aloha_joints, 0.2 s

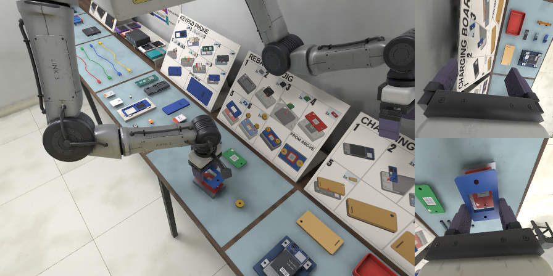R joints 19 22 -73 97 25 -82 61, 291 -55 72, 0 0 -100, 14 -99 0, 55. L joints 31 6 -1 90 6 -99 0, 617 273 329, 38 0 -93, 0 -100 0, 94. Torso joints 597. Base. Camera 683 -358 747, -54 43 -73, 62 79 0
[0.534, 0.104, -0.009, 1.578, 0.104, -1.725, 0.007, 1.00, 0.331, 0.389, -1.275, 1.695, 0.435, -1.430, 1.063, 0.59, 0.597, 0.000, 0.000, 0.000]

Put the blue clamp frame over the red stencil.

[0.534, 0.104, -0.009, 1.578, 0.104, -1.725, 0.007, 1.00, 0.331, 0.388, -1.276, 1.690, 0.434, -1.426, 1.062, 0.53, 0.597, 0.000, 0.000, 0.000]
